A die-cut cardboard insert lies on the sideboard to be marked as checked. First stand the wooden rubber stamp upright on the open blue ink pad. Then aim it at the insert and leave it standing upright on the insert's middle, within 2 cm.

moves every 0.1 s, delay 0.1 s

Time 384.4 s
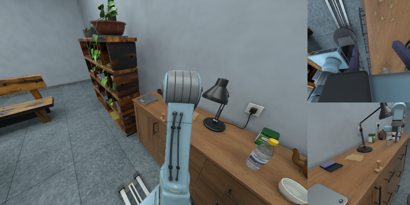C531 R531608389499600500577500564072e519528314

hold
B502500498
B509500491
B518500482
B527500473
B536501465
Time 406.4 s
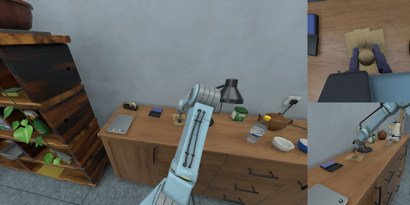C531 R555639431499580560600500501030e549548337

R500505500
R500503500
hold
hold
R500502500500500500524
hold
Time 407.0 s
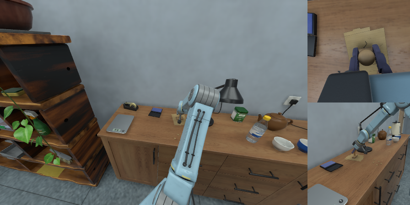C531 R555641431499580560600500501030e550548338

hold
hold
hold
hold
R498498500500500500511
R494496499
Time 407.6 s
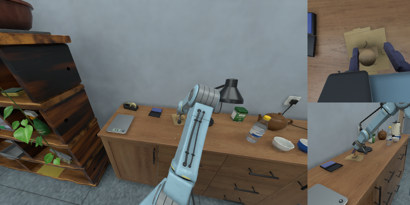C531 R555641431499580560600500501054e550549338

R493488499500500500516
R496477500
R499467501
R500460500
R500459500
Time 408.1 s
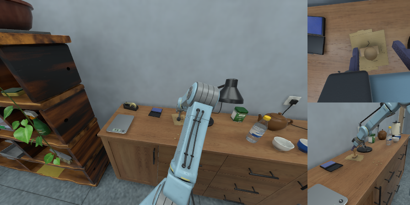C531 R553632431499580560600500501072e546544334

R501461500
R501467501
R500471500
R500481500
R500492500
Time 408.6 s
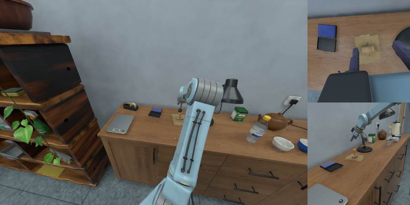C531 R553612430499580560600500501072e543538326

hold
hold
hold
hold
R500500500
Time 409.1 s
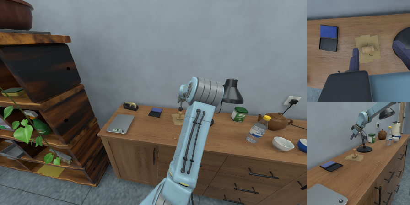C531 R552610430499580560600500501072e542537326

hold
hold
hold
hold
hold
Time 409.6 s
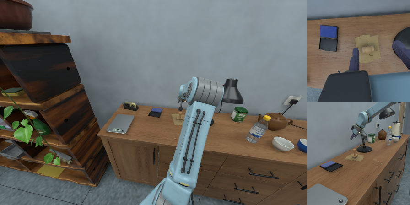C531 R553610430499580560600500501072e542537326

done
